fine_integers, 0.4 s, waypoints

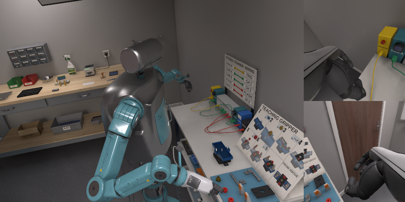R 399 -361 263, 39 60 -70, 84 -54 0, 12, tips 17 28 106, 18 66 108, 6 43 74. L 179 704 137, 41 -16 -90, -8 -99 14, 22, tips 17 -21 107, 17 -73 107, 7 -44 74. Base. Camera 425 -960 933, -30 84 -45, 95 28 -13
39889,-36057,26252,-22788,-12439,-9670,1153,1691,2809,10600,1760,6575,10796,647,4350,7434,17888,70407,13704,29163,-665,6435,2223,1672,-2097,10687,1659,-7253,10743,657,-4388,7406,0,0,0

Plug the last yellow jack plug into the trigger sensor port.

39900,-36006,26272,-22795,-12381,-9666,1128,1655,2735,10598,1721,6603,10776,647,4364,7378,17368,70048,14104,29091,-890,6415,2990,1511,-1633,10748,1631,-7802,10793,656,-4389,7418,14,7,-6
